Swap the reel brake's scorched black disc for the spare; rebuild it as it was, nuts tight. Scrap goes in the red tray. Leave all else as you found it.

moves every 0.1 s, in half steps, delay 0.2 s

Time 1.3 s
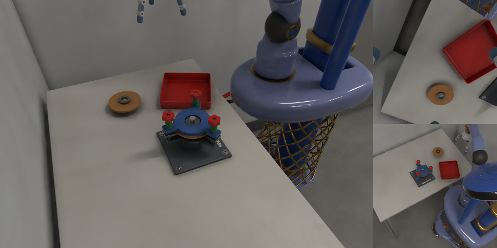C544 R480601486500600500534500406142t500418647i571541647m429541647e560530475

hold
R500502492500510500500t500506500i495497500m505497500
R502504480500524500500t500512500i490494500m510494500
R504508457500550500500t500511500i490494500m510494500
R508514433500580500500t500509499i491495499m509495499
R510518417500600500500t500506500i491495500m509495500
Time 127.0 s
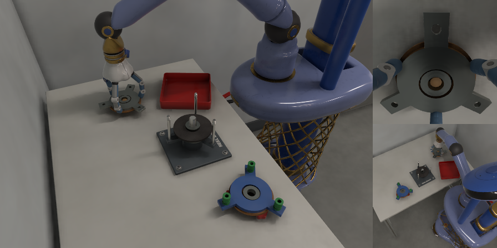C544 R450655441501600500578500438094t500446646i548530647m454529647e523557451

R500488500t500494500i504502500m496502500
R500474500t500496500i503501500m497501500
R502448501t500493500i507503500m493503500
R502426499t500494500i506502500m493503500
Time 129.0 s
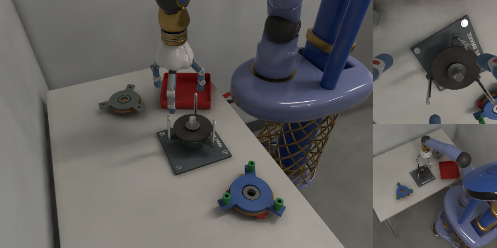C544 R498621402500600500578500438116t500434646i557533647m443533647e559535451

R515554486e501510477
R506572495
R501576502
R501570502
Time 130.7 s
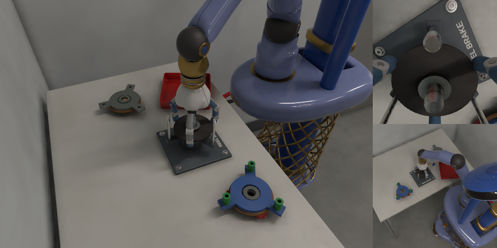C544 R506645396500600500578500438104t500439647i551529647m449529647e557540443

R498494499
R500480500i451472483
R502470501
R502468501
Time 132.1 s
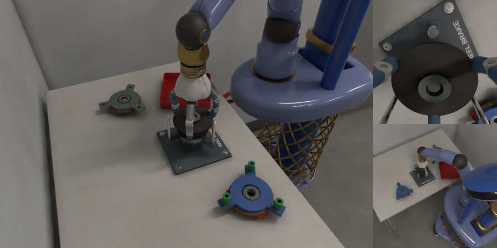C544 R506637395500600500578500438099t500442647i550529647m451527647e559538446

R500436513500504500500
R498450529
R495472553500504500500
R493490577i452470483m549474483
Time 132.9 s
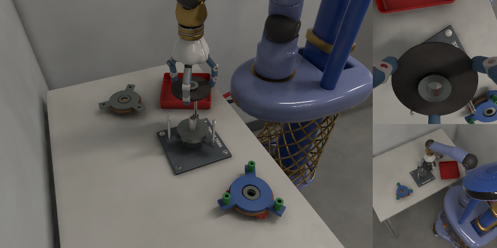C544 R505621412500600499575499434099t500442647i551528647m451527647e565531460

R492506604
R491514600502504499500
R493530594502506499500
R493546586502508501500
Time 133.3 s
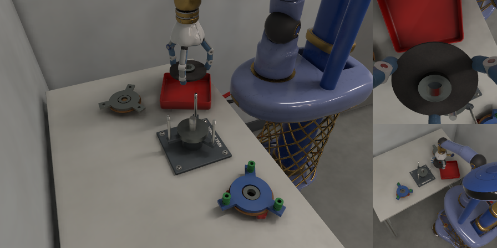C544 R503622434500600499573499432099t500442647i551528646m451527647e570529471

R494566569502506501500
R498580549502506501500
R498582529502506501500
R498574512e461512463
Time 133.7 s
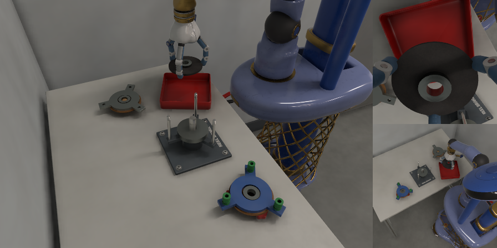C544 R501632453501600499570499428099t500442647i551528646m452527647e569529473

R499554504
R500532500
R500514500
hold
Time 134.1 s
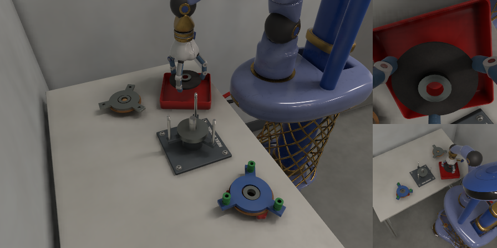C544 R501648457501600500568499426099t500442647i551528646m452527647e560531466

hold
hold
R500508500
R501520498
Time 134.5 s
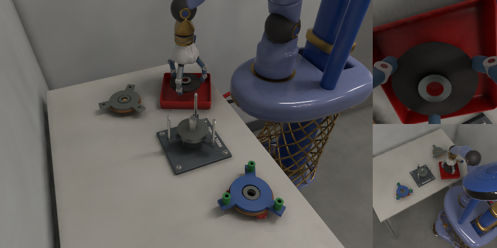C544 R501650457500600500568500426099t500442647i551528646m452527647e559532465

R501530498
R500536500
R500530500
R500520500t500529497i461477491m538479491
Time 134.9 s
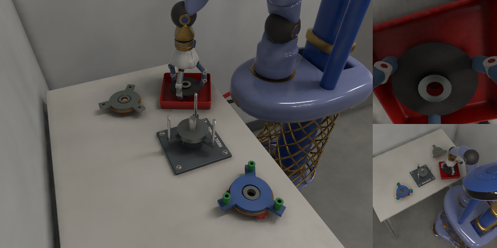C544 R501656456500600500568500426099t500442647i551528646m452527647e556533463

R500508500t500510500i486492500m513493499
Rt500499500i501500500m499500500
R500500500t500499500i501501500m499501500
Rt500499500i501501500m499501500
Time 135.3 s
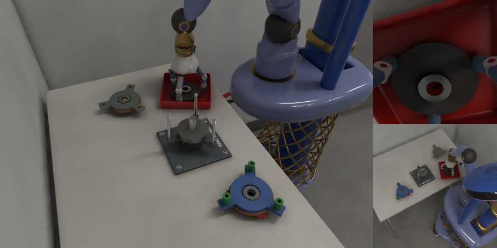C544 R501660456500600500568500426101t500441647i552528647m451528647e553534461

Rt500499500i501501500m499501500
Rt500495500i504502500m495503500
Rt500496500i504503500
Rt500498500i502502500
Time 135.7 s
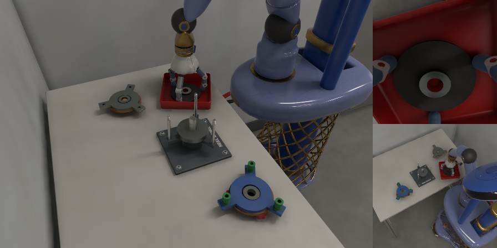C544 R501660456500600500568500426105t500439647i554530647m449529647e553534461

R500498500i499501500
R500488500i499500500
R499476502
R500458500m500501500
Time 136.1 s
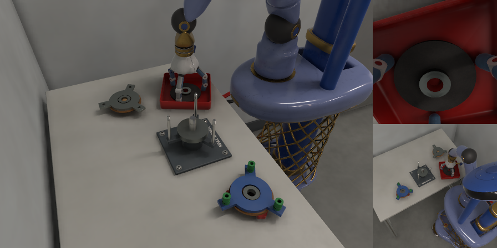C544 R501659456500600500568500426112t500436647i556532647m445531647e553534461

R498444499t500498500i501501500m498502500
R489446497500498500500
R473458492500496500500
R446472484501494498500
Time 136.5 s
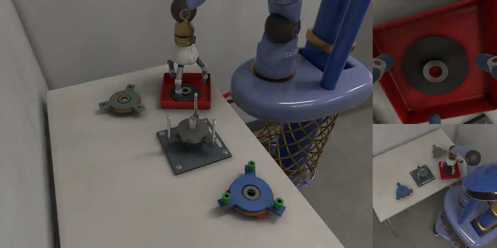C544 R501649456500600500568500427114t500435647i556532647m444532647e559532465

R423482477501492498500
R408490472500492500500e441530455
R402492471499492502500
R403496469499492502500
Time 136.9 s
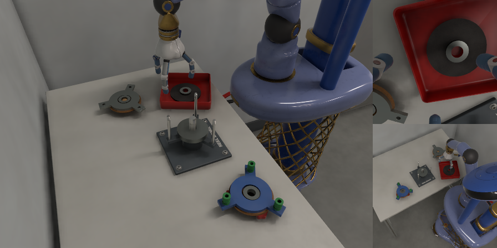C544 R487644452501600500571499430116t500434647i557533647m443533647e555533463

R402502471499492502500
R404504473499492502500
R408504472498494501500
R425504477498494501500
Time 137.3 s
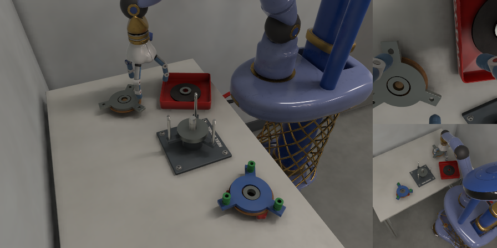C544 R466643446501600501576500435116t500434647i557533647m443533647e540543454

R446506484
R469510491499498504500
R487518496
R498522499
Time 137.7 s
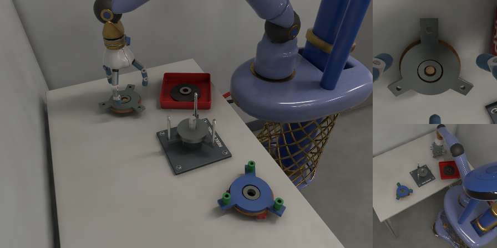C544 R452644441501600500578499437116t500434647i557533647m443533647e527553451

R500524500e497508491
hold
R500504500
hold
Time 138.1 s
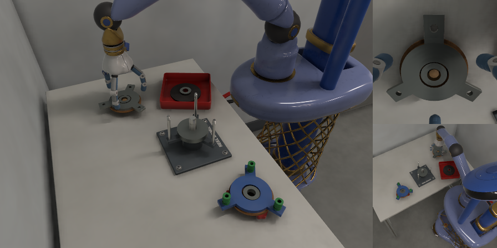C544 R451649441500600500578500438116t500434647i557533647m443533647e526555450

hold
R500506500
R500516500
R500528500
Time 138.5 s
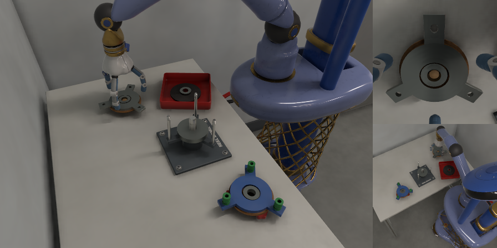C544 R451649441500600500578500438116t500434647i557533647m443533647e526555450

R502534499
R502528499
R500518500t500504500i498499500m502499500
Rt500510500i493496500m507496500
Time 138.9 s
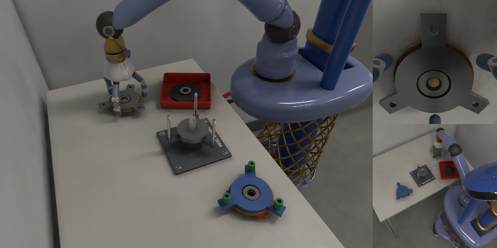C544 R451655441500600500578500438116t500434647i557533647m443533647e524557449

R500502500t500513500i490494500m510494500
Rt500504500i490494500m510494500
Rt500504501i492495501m508495501
Rt500521499i472484497m527484497
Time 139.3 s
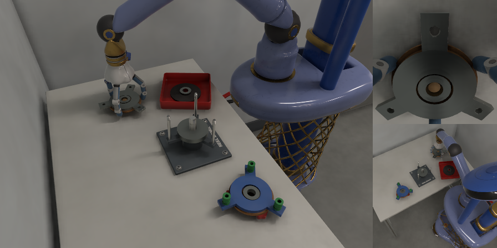C544 R451657441500600500578500438103t500440647i551530647m449530647e523558449

Rt500538494i455474487m545475487
Rt500542492i451472483m549473483
R500494500
R502484501
R500472500
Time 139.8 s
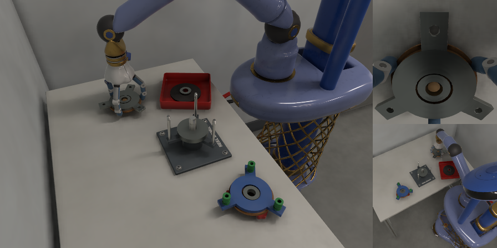C544 R451657441500600500578500438099t500441647i550528647m451527647e523558449

R499468502
R499468502
R500476500
Ri452470482
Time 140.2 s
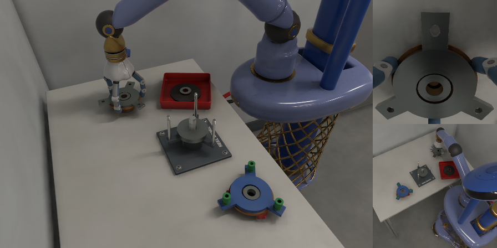C544 R451653441500600500578500438099t500441647i550529647m451527647e524557449

hold
hold
hold
R502482501
R502466501
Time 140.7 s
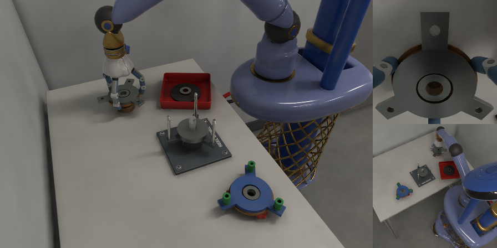C544 R451651441500600500578500438099t500441647i550528647m451527647e525556450

R505440497
R509418492
R524406484e536468498
R538404472
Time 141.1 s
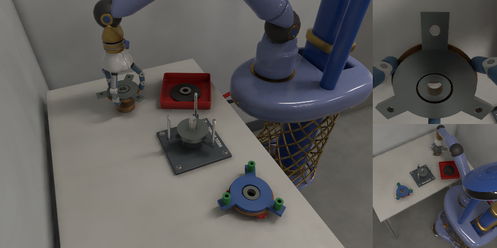C544 R451644440500600500578500438099t500441647i550528647m451527647e527553451

R555420456m548475483
R569440446
R578462436
R583478431501498498500
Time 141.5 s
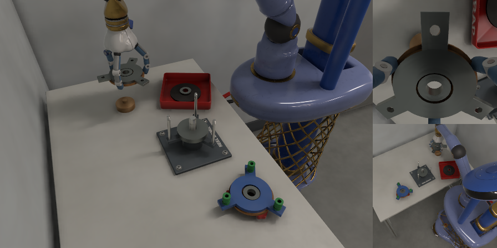C544 R459626434500600500578500438099t500441647i550528647m451527647e537545451

R585488432
R585494432
R584496429
R582496429
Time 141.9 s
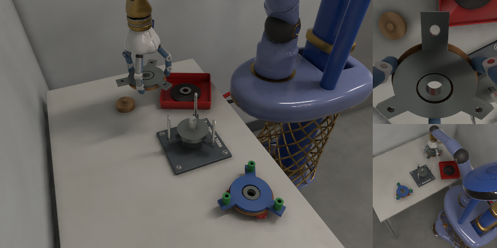C544 R477621420500600500579500438099t500441647i550528647m451528647e550539451

R582496431
R578498436e535494490
R566504447
R549512461i452469482
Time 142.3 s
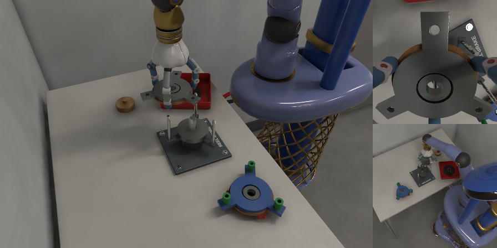C544 R495621405500600500579500438099t500441647i550528647m451528647e559536450

R527520479
R511522491
R503512497
hold
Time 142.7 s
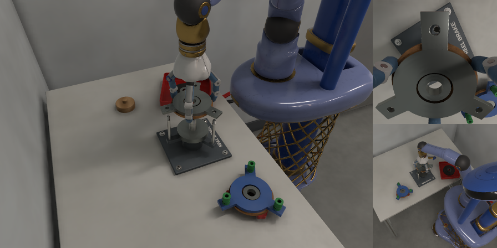C544 R506625396500600500579500438099t500441647i550528647m451528647e563536448

hold
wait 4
R501494502
hold
hold
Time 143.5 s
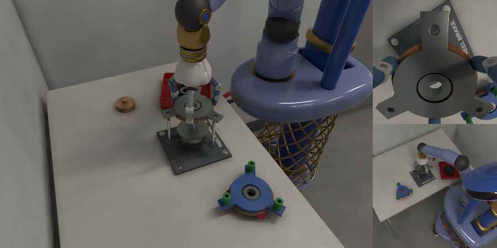C544 R506627395500600500579500438099t500441647i551528647m452528647e562536447

hold
R498500501
R498506501500502500500
R499508502
R500506500
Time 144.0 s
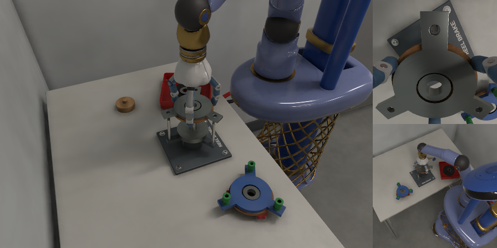C544 R506627396500600500579500438099t500441647i551528647m452528647e562536447

R500502500
hold
R501496502
hold
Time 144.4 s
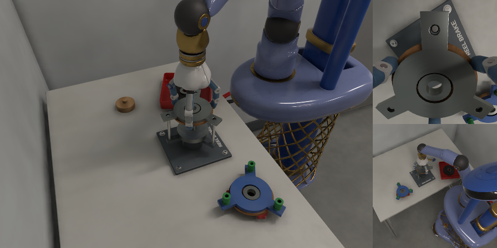C544 R506629395500600500578500438099t500441647i551528647m452528647e562536446

hold
R500502500
R499508502
R499510502
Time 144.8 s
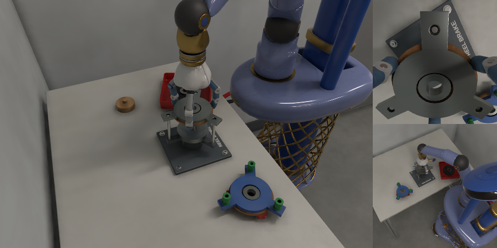C544 R506630396500600500578500438099t500441647i551528647m452528647e562536446

R501508502
R502502501
R500498500
hold
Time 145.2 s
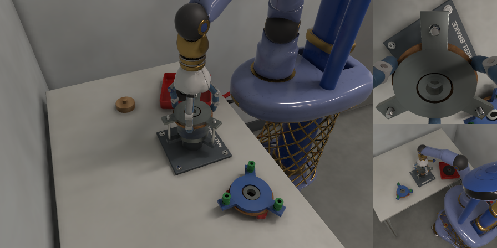C544 R506633396501600500578500438099t500441647i551528647m452528647e561537446

hold
R500500500
R500508500
R500516500
R502522501
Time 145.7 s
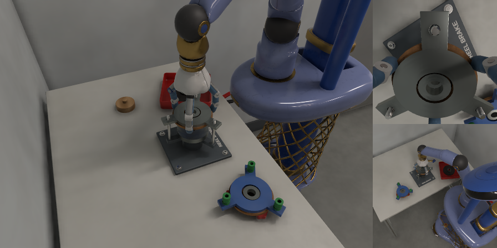C544 R506633396500600500578500438099t500441647i551528647m452528647e561537445

R499530502i451470482m547475484
R499534502
R500526500
R502516501
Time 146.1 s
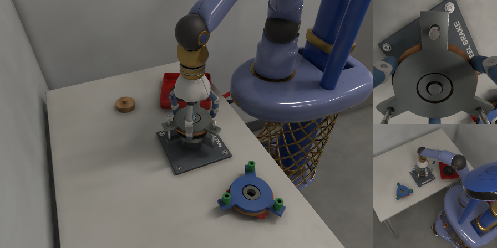C544 R506639396501600500578500438099t500442647i551528647m452528647e560538443

R501506502
hold
hold
R500498500t500521499i473484497m526487497
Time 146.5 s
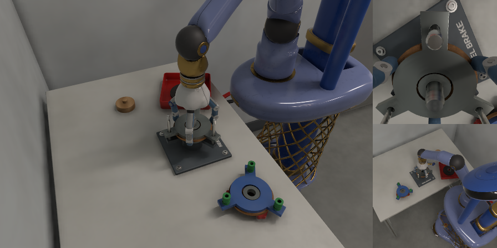C544 R506644396501600500578500438099t500441647i551528647m451528647e558540441

Rt500499500i500500501m500500501
R500498500i501500500m499500500
Rt500499500i501500500m499500500
Rt500499500i501500500m499501500
R500498500t500498500i501501500m498501500
R500488500t500493500i506504500m493504500
R499472502t500494500
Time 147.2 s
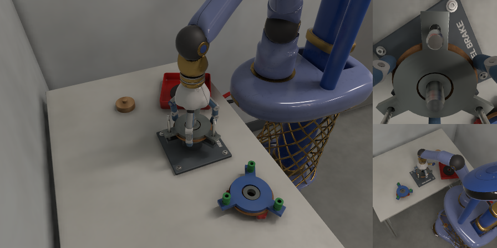C544 R506644396500600500578500438105t500438647i554530647m449529647e558540441

R501448502t500497500i503503499m496503499
R502430501i500501499
R501420498t500501500
R504422493i499500500
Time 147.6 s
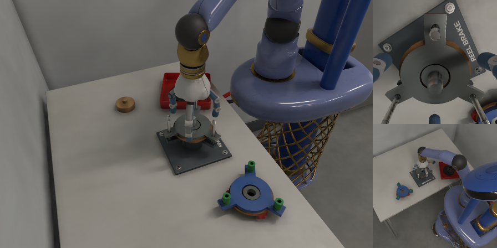C544 R506636396500600500578500438117t500433647i558533647m443533647e560538444

R517444478e516496501
R529470461
R543488440
R554496424
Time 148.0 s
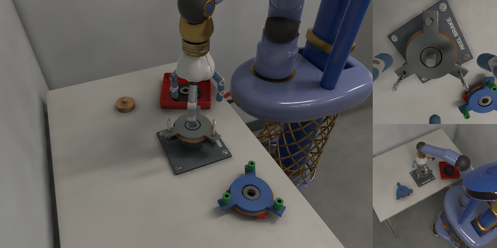C544 R509622392500600500578500438117t500434647i557533647m443533646e563535448

R560500418
R561502414
R561504416
R561510416
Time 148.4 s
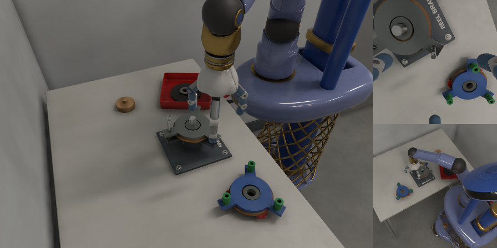C544 R521621376500600500578500438116t500434647i557533647m443533646e566538441

R558522419
R554538424e516534446
R544560438
R533578454
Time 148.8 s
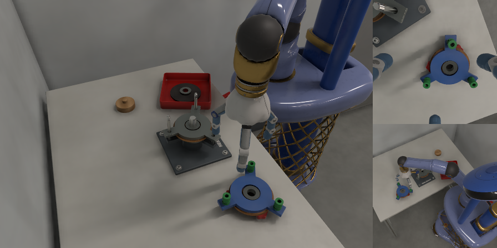C544 R534624358500600501578500438116t500434647i557533647m443533646e568544431

R519582472
R507578490
R502558499
R499534502
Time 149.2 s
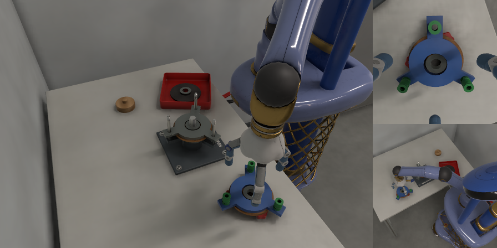C544 R540641349500600501578500438116t500434647i557533647m443533646e570552421

R499516502
hold
hold
hold
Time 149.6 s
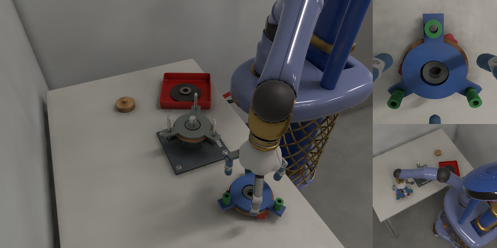C544 R540648349500600500578500438116t500434647i557533647m443533646e569554418

R500508500
R502518501
R502532501
R502540501
R502536501
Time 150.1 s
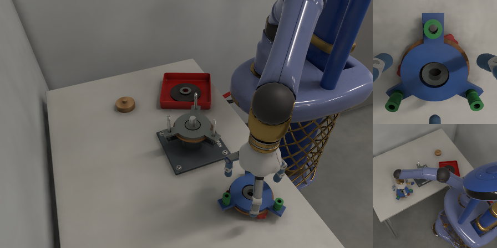C544 R541650349500600500578500438116t500434647i557533647m443533646e569555418

R502524501t500503500i498498500m503498500
R502510501t500508500i493496500m508495500
R500502500t500512500i490494500m511493500
Ri490494500m510494500
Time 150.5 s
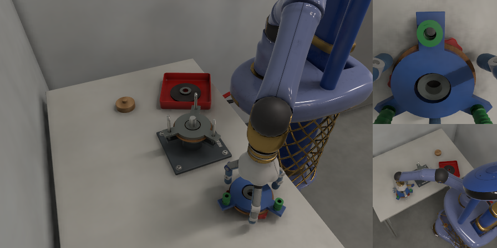C544 R541657349500600500578500438115t500434647i557533647m443533646e569557416

Rt500507501i489493501m512493501
Rt500523499i469482496m532482495
Rt500539494i452473485m548472484
R499498502t500541492i451473483m549472482
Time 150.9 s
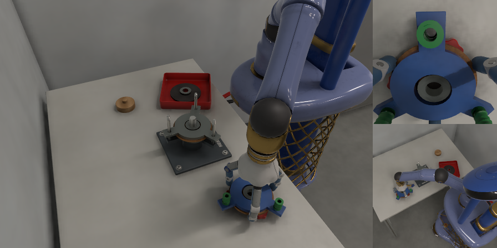C544 R541658349500600500578500438102t500439647i550529647m450529646e568557416

R499494502
R499484502i452472483
R500472500t500539493e508492507
R500466500
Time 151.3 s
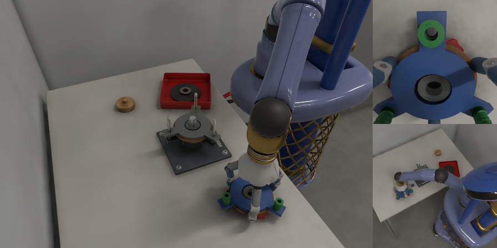C544 R541657349500600500578500438099t500441646i549529647m451527647e568557416

R502464501
R500474500
hold
hold
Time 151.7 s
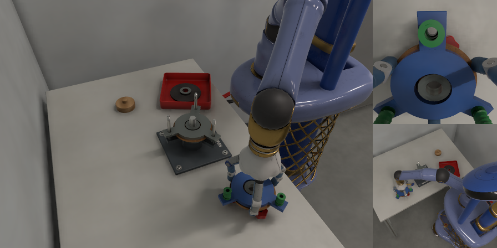C544 R541652349500600500578500438099t500441647i549529647m451527647e570555417

hold
R501480502i452471483m549474482
R501464502
R499440504
R493420510
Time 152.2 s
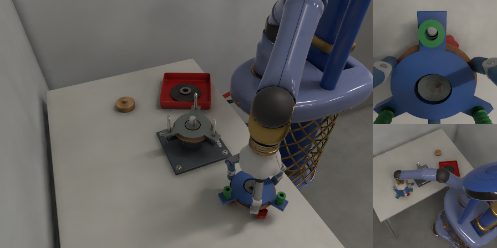C544 R541650349501600500578500438099t500441647i549529647m451527647e570555418

R483406522
R473404536
R461416553
R450436568
